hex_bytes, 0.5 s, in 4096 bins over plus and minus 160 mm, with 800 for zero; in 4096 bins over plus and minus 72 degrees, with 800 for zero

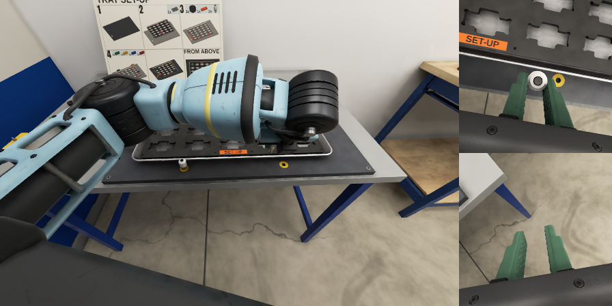R 547 292 127, 22 87 44, 90 -1 -43, 24. L 116 314 324, 0 86 51, 100 0 1, 21. Base. Camera 432, 0 73 68, 100 0 0

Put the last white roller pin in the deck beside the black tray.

800800800800800800C715ECAC19A280F7F97E7DF97FD7FC800
